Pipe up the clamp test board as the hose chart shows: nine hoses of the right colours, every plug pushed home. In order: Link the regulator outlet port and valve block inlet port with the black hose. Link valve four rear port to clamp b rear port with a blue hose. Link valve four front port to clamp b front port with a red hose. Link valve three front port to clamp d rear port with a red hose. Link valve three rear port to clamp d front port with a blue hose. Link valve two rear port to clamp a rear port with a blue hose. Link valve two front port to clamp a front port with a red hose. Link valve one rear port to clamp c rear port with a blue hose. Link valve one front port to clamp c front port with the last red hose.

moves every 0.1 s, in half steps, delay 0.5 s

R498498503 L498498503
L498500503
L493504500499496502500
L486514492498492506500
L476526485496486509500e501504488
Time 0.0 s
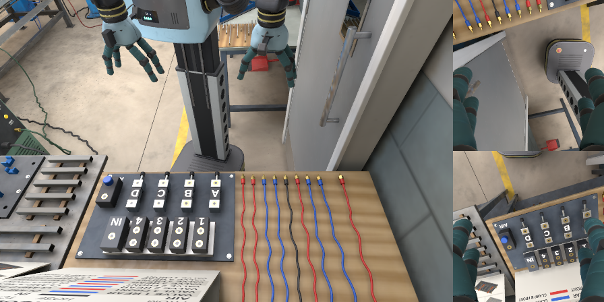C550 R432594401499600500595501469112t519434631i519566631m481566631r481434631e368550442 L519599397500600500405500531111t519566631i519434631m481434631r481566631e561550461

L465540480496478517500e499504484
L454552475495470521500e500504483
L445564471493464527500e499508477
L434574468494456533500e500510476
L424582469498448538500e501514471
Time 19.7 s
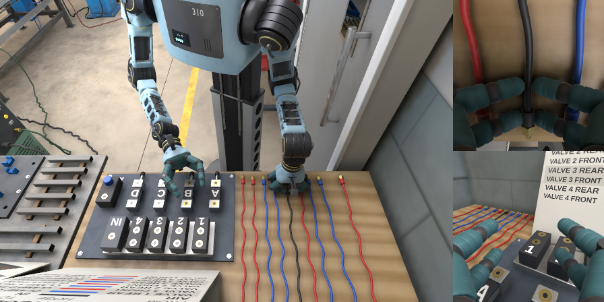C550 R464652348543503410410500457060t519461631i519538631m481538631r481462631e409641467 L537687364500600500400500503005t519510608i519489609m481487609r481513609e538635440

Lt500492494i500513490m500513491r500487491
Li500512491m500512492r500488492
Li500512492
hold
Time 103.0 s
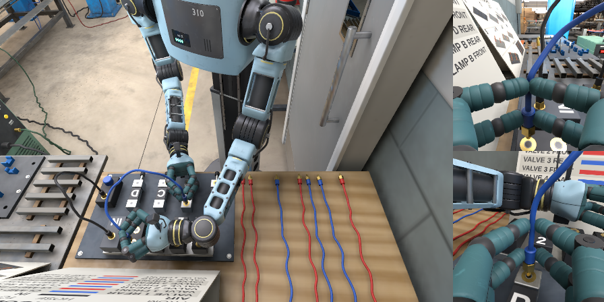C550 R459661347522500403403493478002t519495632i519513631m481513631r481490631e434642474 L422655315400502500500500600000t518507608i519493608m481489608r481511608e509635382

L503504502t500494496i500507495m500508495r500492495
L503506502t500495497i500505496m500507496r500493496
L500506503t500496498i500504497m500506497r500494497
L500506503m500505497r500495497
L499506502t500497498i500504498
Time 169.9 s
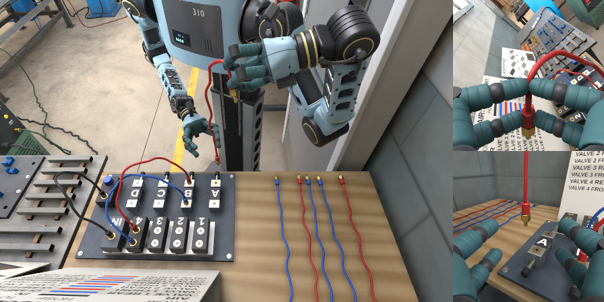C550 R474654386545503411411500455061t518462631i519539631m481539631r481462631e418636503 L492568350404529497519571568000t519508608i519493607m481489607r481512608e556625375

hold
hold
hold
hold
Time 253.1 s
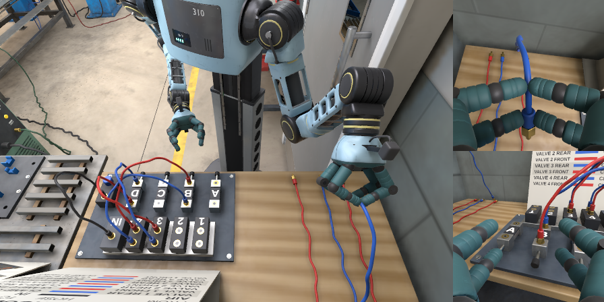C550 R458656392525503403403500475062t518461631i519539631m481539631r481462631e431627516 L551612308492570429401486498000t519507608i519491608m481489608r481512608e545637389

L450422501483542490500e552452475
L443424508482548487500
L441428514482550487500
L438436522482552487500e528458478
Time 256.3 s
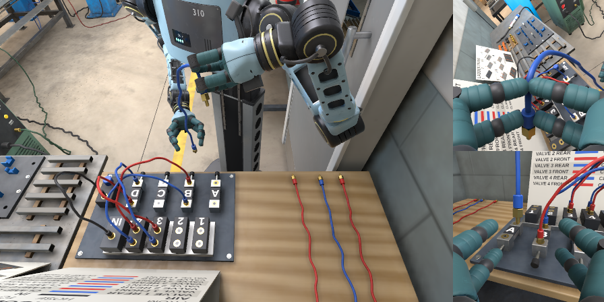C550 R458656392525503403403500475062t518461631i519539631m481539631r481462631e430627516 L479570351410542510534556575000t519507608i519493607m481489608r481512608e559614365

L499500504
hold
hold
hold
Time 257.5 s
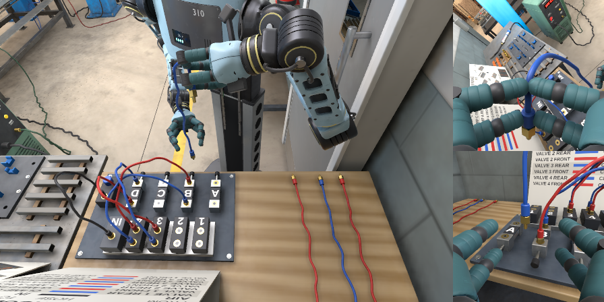C550 R458656392525503403403500475062t518461631i519539631m481539631r481462631e430627516 L474571356410539522542560568000t519507608i519493607m481489608r481512608e556615364

hold
hold
hold
hold
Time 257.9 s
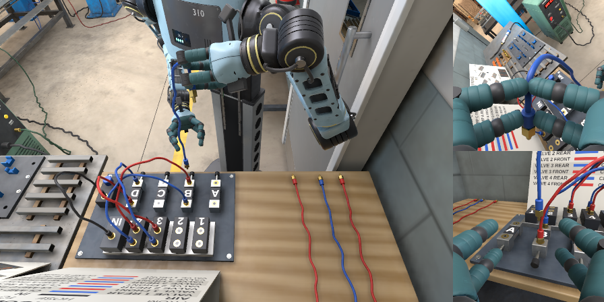C550 R458656392525503403403500475062t518461631i519539631m481539631r481462631e430627516 L474571356410539521542560568000t519507608i519493607m481489608r481512608e556615364

hold
hold
hold
hold
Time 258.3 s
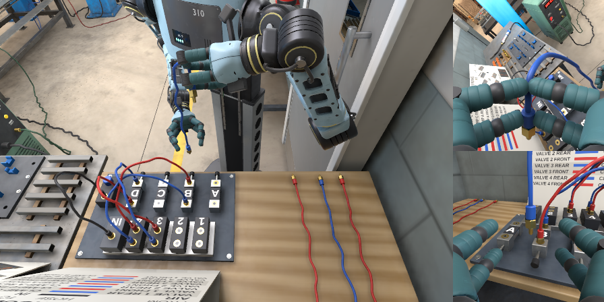C550 R458656392525503403403500475062t518461631i519539631m481539631r481462631e430627516 L474571356410539521542560568000t519507608i519493607m481489608r481512608e556615364

hold
hold
hold
hold
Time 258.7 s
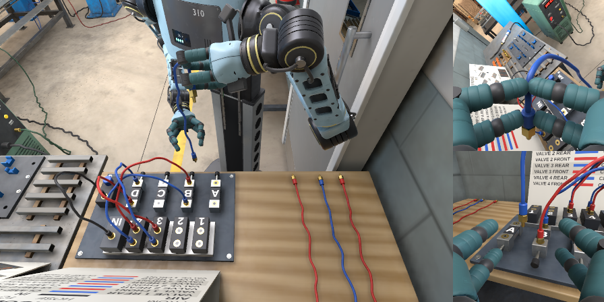C550 R458656392525503403403500475062t518461631i519539631m481539631r481462631e430627516 L474571356410539521542560568000t519507608i519493607m481489608r481512608e556615364

hold
hold
hold
hold
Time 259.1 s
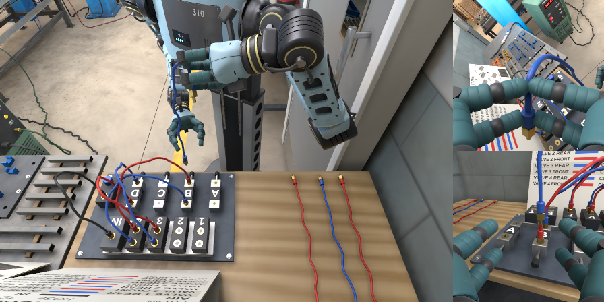C550 R458656392525503403403500475062t518461631i519539631m481539631r481462631e430627516 L474571356410539521542560568000t519507608i519493607m481489608r481512608e556615364

hold
hold
hold
hold
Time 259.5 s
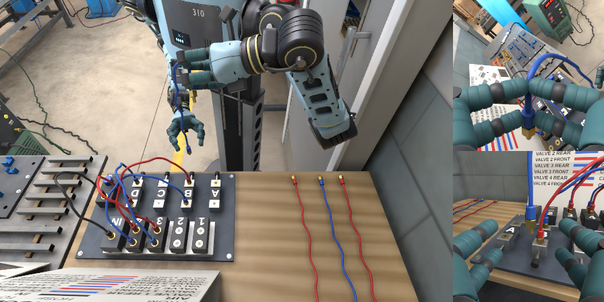C550 R458656392525503403403500475062t518461631i519539631m481539631r481462631e430627516 L474571356410539521542560568000t519507608i519493607m481489608r481512608e556615364

hold
hold
hold
hold
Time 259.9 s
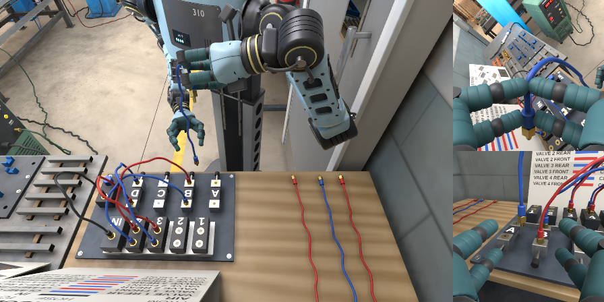C550 R458656392525503403403500475062t518461631i519539631m481539631r481462631e430627516 L474571356410539521542560568000t519508609i519492607m481489608r481512608e556615364

hold
hold
hold
hold
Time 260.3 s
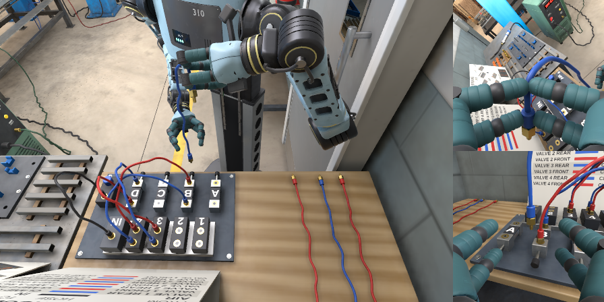C550 R458656392525503403403500475062t518461631i519539631m481539631r481462631e430627516 L474571356410539522542560568000t519508609i519493607m481489608r481512608e556615364

hold
Li500509494
hold
hold
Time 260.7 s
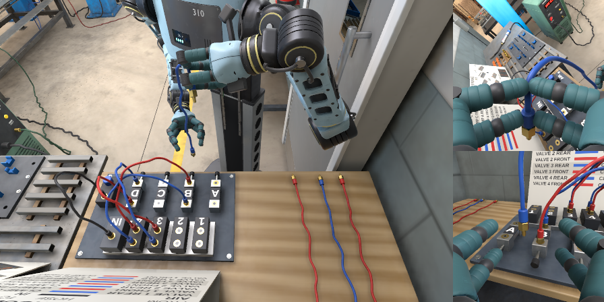C550 R458656392525503403403500475062t518461631i519539631m481539631r481462631e430627516 L474571356410539522542560568000t519507609i519493607m481489608r481512608e556615364

hold
hold
hold
hold
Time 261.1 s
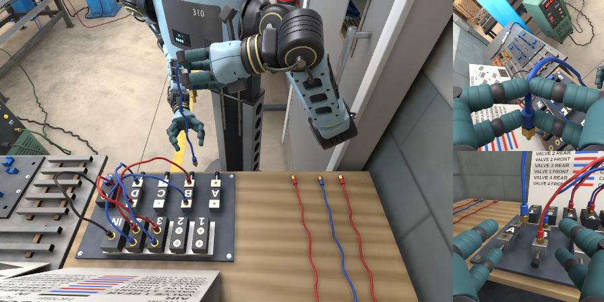C550 R458656392525503403403500475062t518461631i519539631m481539631r481462631e430627516 L474571356410539521542560568000t519507609i519493606m481489608r481512608e556615364

hold
hold
hold
hold
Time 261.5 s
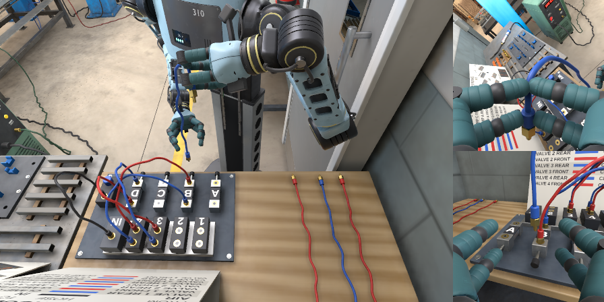C550 R458656392525503403403500475062t518461631i519539631m481539631r481462631e430627516 L474571356410539521542560568000t519507609i519493606m481489608r481512608e556615364

hold
hold
hold
hold
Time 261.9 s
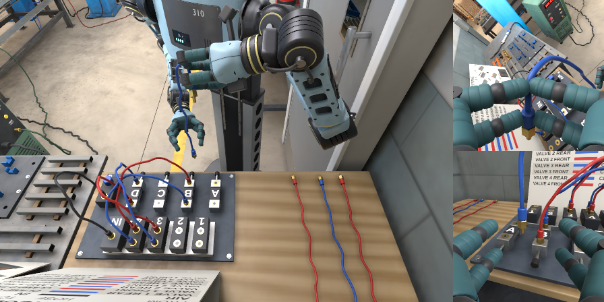C550 R458656392525503403403500475062t518461631i519539631m481539631r481462631e430627516 L474571356410539521542560568000t519507609i519494606m481489608r481512608e556615364

hold
hold
hold
hold
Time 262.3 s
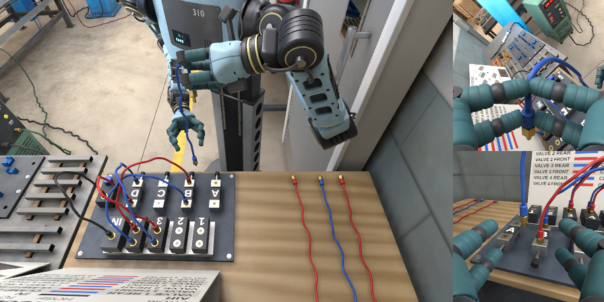C550 R458656392525503403403500475062t518461631i519539631m481539631r481462631e430627516 L474571356410539521542560568000t519507609i519494606m481489608r481512608e556615364

hold
hold
hold
hold
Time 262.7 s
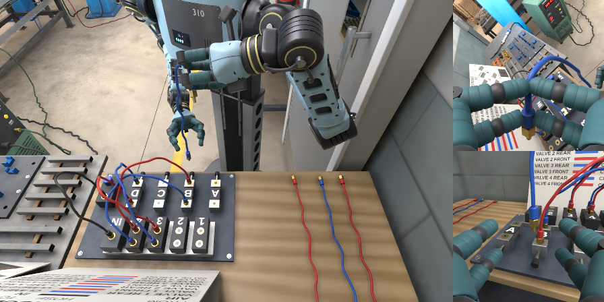C550 R458656392525503403403500475062t518461631i519539631m481539631r481462631e430627516 L474571356410539521542560568000t519507609i519494606m481489608r481512608e556615364

hold
Lm500512492
hold
hold
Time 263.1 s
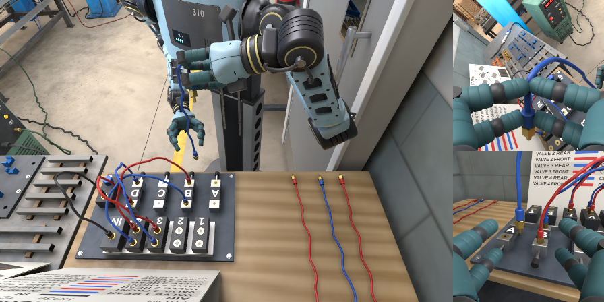C550 R458656392525503403403500475062t518461631i519539631m481539631r481462631e430627516 L474571356410539521542560568000t519508609i519493607m481489608r481512608e556615364

hold
hold
hold
hold
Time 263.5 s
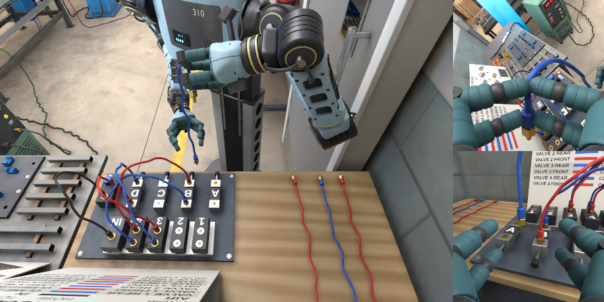C550 R458656392525503403403500475062t518461631i519539631m481539631r481462631e430627516 L474571356410539521542560568000t519508609i519493607m481489608r481512608e556615364

hold
hold
hold
hold
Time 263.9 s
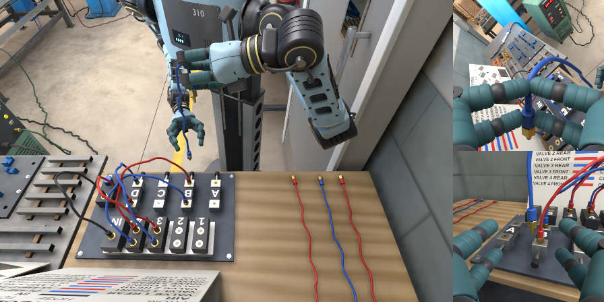C550 R458656392525503403403500475062t518461631i519539631m481539631r481462631e430627516 L474571356410539521542560568000t519507609i519494606m481489608r481512608e556615364

Lr500488492
hold
hold
hold
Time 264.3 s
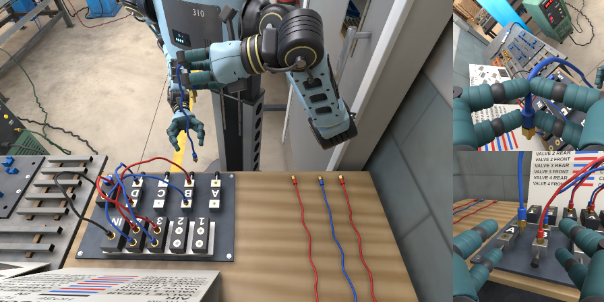C550 R458656392525503403403500475062t518461631i519539631m481539631r481462631e430627516 L474571356410539521542560568000t519508609i519494606m481489608r481512608e556615364

hold
Lt500492494
hold
hold
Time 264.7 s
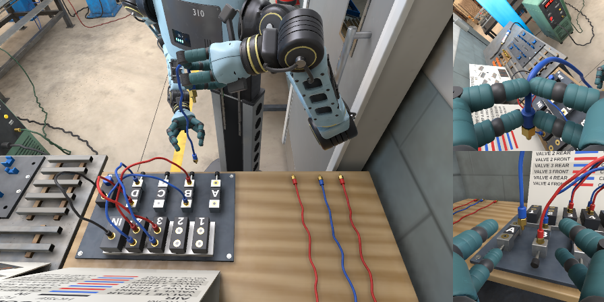C550 R458656392525503403403500475062t518461631i519539631m481539631r481462631e430627516 L474571356410539521542560568000t519508609i519494606m481489608r481511608e556615364

hold
hold
hold
hold
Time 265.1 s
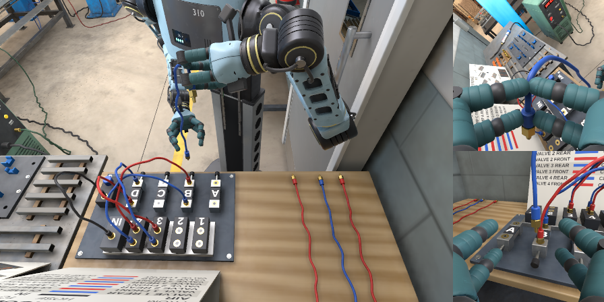C550 R458656392525503403403500475062t518461631i519539631m481539631r481462631e430627516 L474571356410539521542560568000t519507609i519493607m481489608r481511608e556615364

hold
hold
hold
hold
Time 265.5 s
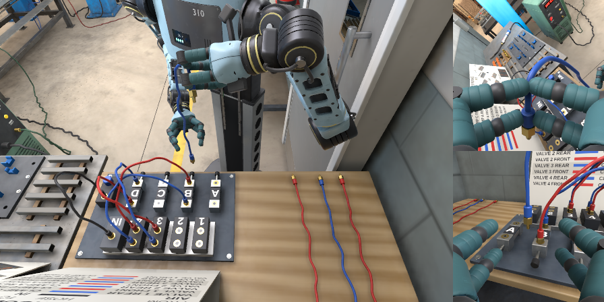C550 R458656392525503403403500475062t518461631i519539631m481539631r481462631e430627516 L474571356410539521542560568000t519507609i519493607m481489608r481511608e556615364

hold
hold
hold
hold
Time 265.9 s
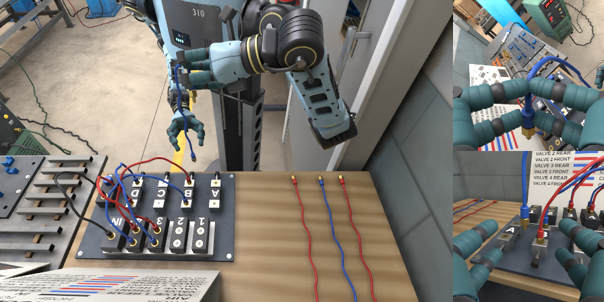C550 R458656392525503403403500475062t518461631i519539631m481539631r481462631e430627516 L474571356410539521542560568000t519507609i519493607m481488608r481511608e556615364

hold
hold
hold
hold
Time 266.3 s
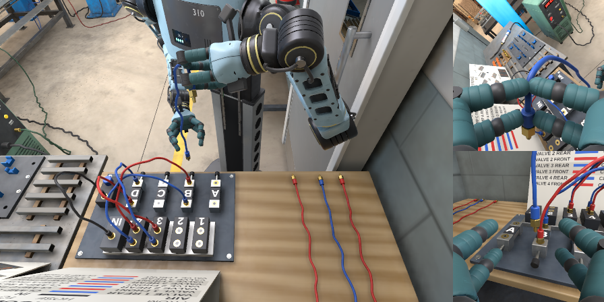C550 R458656392525503403403500475062t518461631i519539631m481539631r481462631e430627516 L474571356410539521542560568000t519507609i519493607m481488608r481511608e556615364

hold
hold
hold
hold
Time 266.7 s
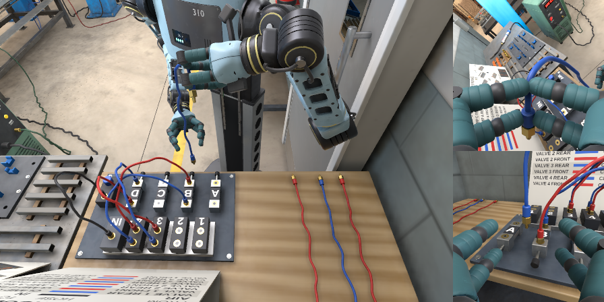C550 R458656392525503403403500475062t518461631i519539631m481539631r481462631e430627516 L474571356410539521542560568000t519507609i519493607m481488608r481511608e556615364

hold
hold
hold
hold
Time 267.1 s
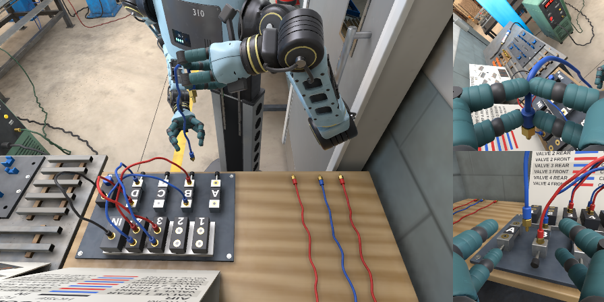C550 R458656392525503403403500475062t518461631i519539631m481539631r481462631e430627516 L474571356410539521542560568000t519507609i519493607m481488608r481511608e556615364

hold
hold
hold
hold
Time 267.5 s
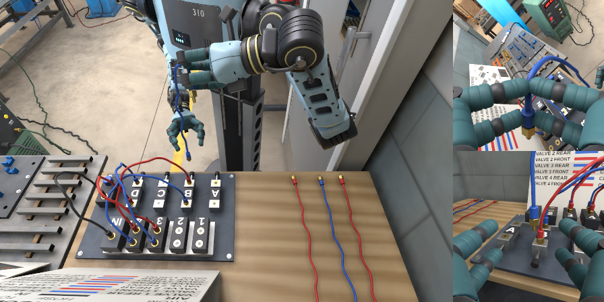C550 R458656392525503403403500475062t518461631i519539631m481539631r481462631e430627516 L474571356410539521542560568000t519507609i519493607m481488608r481511608e556615364

hold
hold
hold
hold
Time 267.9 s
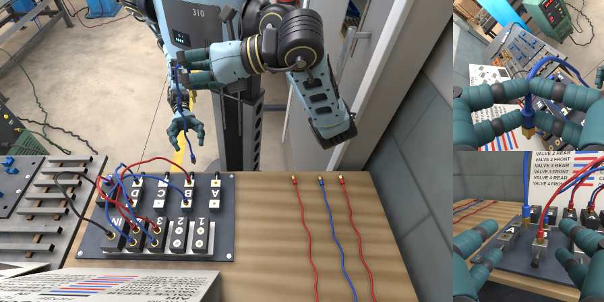C550 R458656392525503403403500475062t518461631i519539631m481539631r481462631e430627516 L474571356410539521542560568000t519507609i519493607m481488608r481511608e556615364

hold
hold
hold
hold
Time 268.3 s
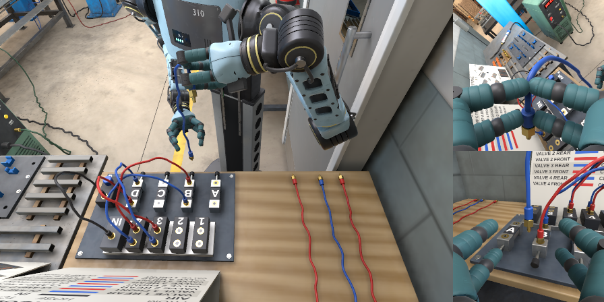C550 R458656392525503403403500475062t518461631i519539631m481539631r481462631e430627516 L474571356410539521542560568000t519507609i519493607m481488608r481511608e556615364

hold
hold
hold
R502482487t500505500i500495500m500495500r500505500
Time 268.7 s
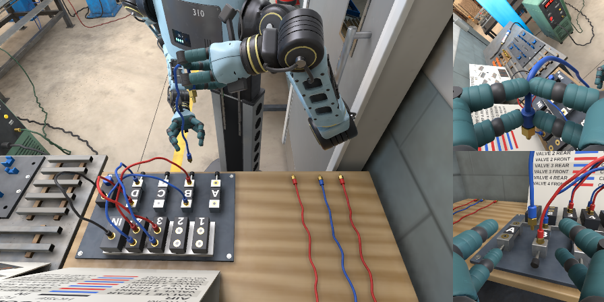C550 R458656392525503403403500475062t518461631i519539631m481539631r481462631e430627516 L474571356410539521542560568000t519507609i519493607m481488608r481511608e556615364

R506468467
R512460445t500505500i500495500m500495500r500505500
R516464433t500501500i500499500m500499500r500501500
R516474433t500508499i500487498m500487498r500513498
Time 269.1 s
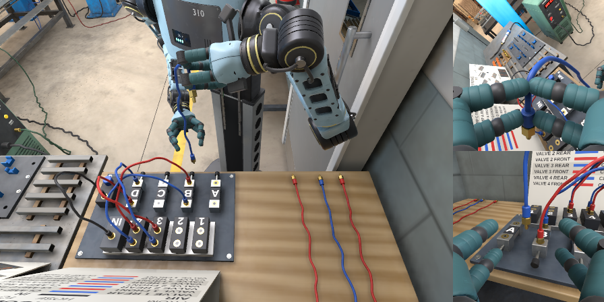C550 R458656392525503403403500475062t518461631i519539631m481539631r481462631e430627516 L474571356410539521542560568000t519507609i519493607m481488608r481511608e556615364

R513484443500498500500t500502500i500497500m500497500r500503500
R508494464t500510498i500485497m500485497r500515497
Rt500498501i500503501m500503501r500497501
R501498498
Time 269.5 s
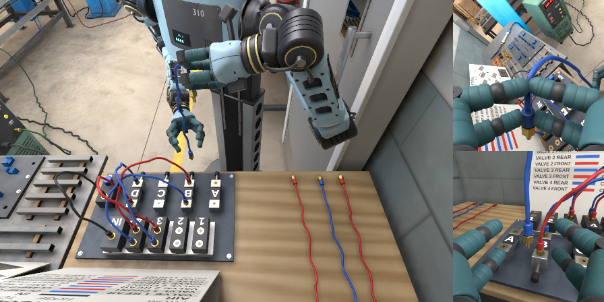C550 R459652387525503403403500475053t518466631i519535631m481534631r481466631e429630513 L474571356410539521542560568000t519507609i519493607m481488609r481511608e556615364

hold
Rt500498500
Rm500502500r500498500 Li500510492
hold
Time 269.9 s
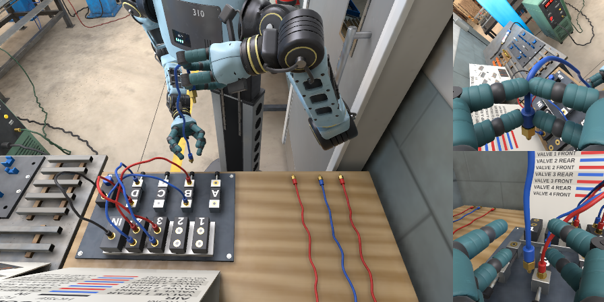C550 R462648376525503403403500475036t518473630i519525630m481525630r481476630e428636503 L474571356410539521542560568000t519507609i519493607m481488609r481511608e556615364

hold
R499500504
hold
hold
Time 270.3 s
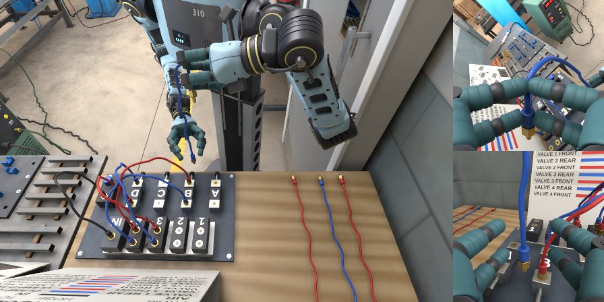C550 R462648376525503403403500475046t518469631i519531631m481530631r481470631e428636503 L474571356410539522542560568000t519507608i519493608m481488609r481511608e556615364

hold
hold
hold
hold
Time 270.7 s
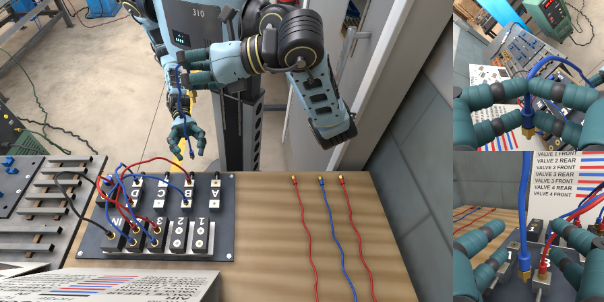C550 R462648376525503403403500474046t518468631i519531631m481531631r481469631e428636503 L474571356410539522542560568000t519506608i519493608m481488609r481511608e556615364

hold
hold
hold
hold
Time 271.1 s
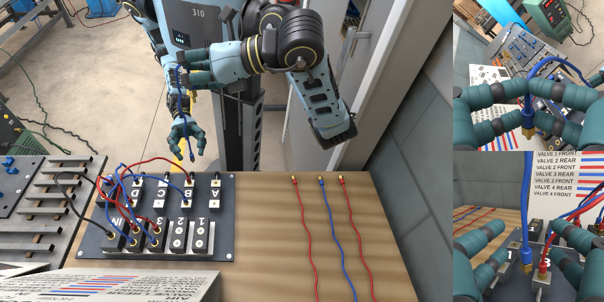C550 R462648376525503403403500475046t518468631i519531631m481531631r481469631e428636503 L474571356410539522542560568000t519506608i519493608m481488609r481511608e556615364

hold
hold
hold
hold
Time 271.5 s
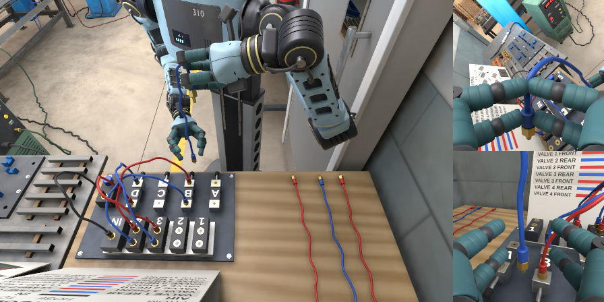C550 R462648376525503403403500475046t518468631i519531631m481531631r481469631e428636503 L474571356410539522542560568000t519506608i519493607m481488609r481511608e556615364

hold
hold
hold
hold
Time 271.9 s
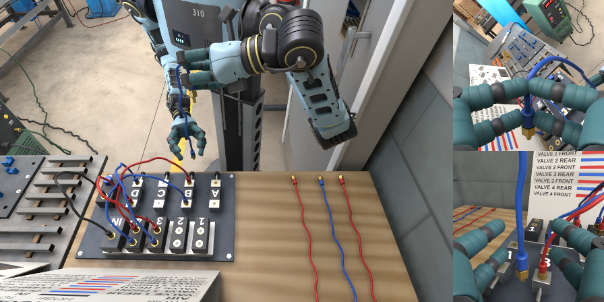C550 R462648376525503403403500475046t518468631i519531631m481531631r481469631e428636503 L474571356410539521542560568000t519506608i519493607m481488609r481511608e556615364

hold
hold
hold
hold
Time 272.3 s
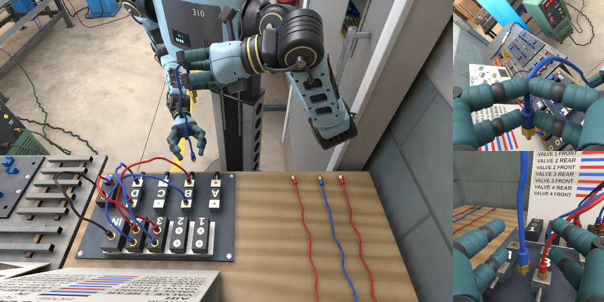C550 R462648376525503403403500475046t518468631i519531631m481531631r481469631e428636503 L474571356410539521542560568000t519506608i519493607m481488609r481511608e556615364

hold
hold
hold
hold
